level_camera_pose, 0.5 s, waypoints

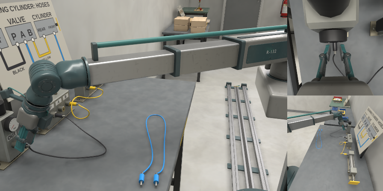R -340 423 643, -42 90 12, 27 0 96, 28. Camera 490, 0 39 92, 100 0 0
R415606411458590512527500596028

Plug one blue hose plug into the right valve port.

R427593408456590499499500600028
